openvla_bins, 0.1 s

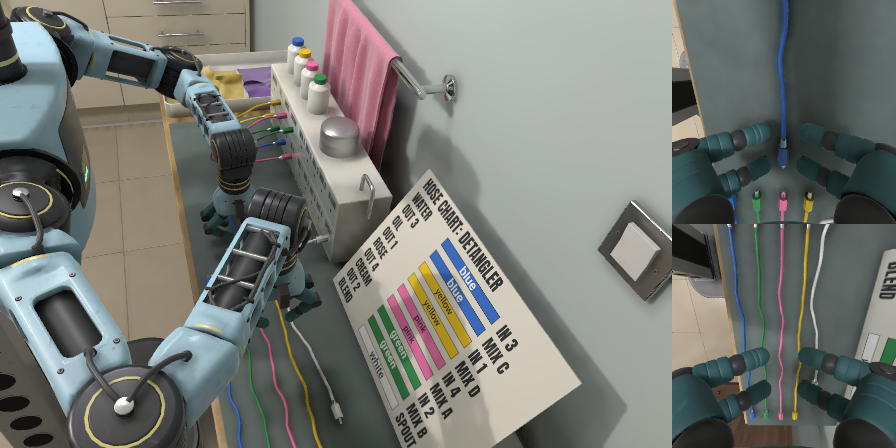R -99 148 816, -10 71 69, 94 -17 31, 24, tips 19 -20 109, 19 20 109, -19 20 109, -19 -20 109. L -208 19 1072, -11 70 71, 93 -17 31, 24, tips 19 20 109, 19 -20 109, -19 -20 109, -19 20 109. Base. Camera 1590, 10 -71 -69

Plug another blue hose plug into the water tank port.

128 128 128 128 128 128 55 128 128 128 128 128 128 128 128 128 128 128 128 128 129 130 128 128 128 54 128 128 128 128 128 128 128 128 128 128 128 128 128 128 128
